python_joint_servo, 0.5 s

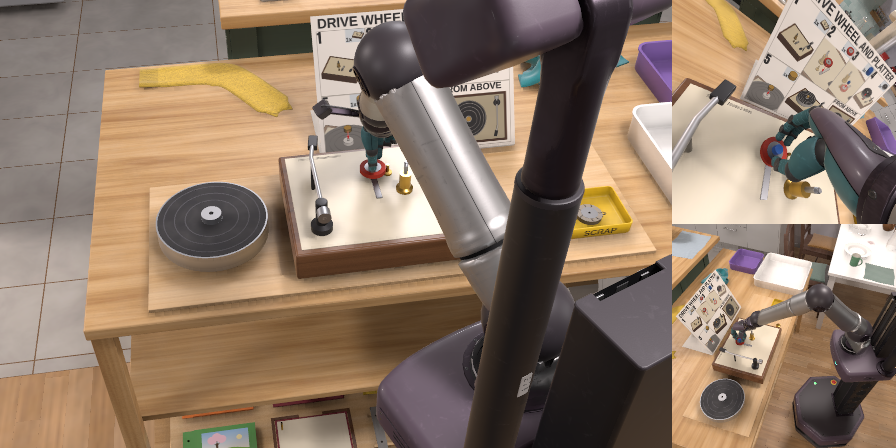R joints -11 46 -29 94 11 11 22, 631 -133 120, 0 0 -100, 81 -58 0, 24, tips 15 27 124, 24 66 125, 6 66 125, -10 42 57, -22 41 52. Torso joints 710. Base. Camera -392 533 1112, 63 -36 -69, -50 -87 0
arm.servo_j([-0.193, 0.809, -0.504, 1.648, 0.186, 0.183, 0.384])
arm.gripper.move(0.024)
arm.move_thumb(0.015, 0.027, 0.124)
arm.move_index(0.024, 0.066, 0.125)
arm.move_middle(0.006, 0.066, 0.125)
arm.move_ring(-0.010, 0.042, 0.057)
arm.move_little(-0.022, 0.041, 0.052)
torso.move(0.710)
base.move(0.000, 0.000, 0.000)

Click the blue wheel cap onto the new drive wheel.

arm.servo_j([-0.204, 0.791, -0.515, 1.648, 0.183, 0.203, 0.385])
arm.gripper.move(0.031)
arm.move_thumb(0.015, 0.024, 0.124)
arm.move_index(0.023, 0.070, 0.125)
arm.move_middle(0.006, 0.070, 0.125)
arm.move_ring(-0.010, 0.040, 0.065)
arm.move_little(-0.021, 0.039, 0.059)
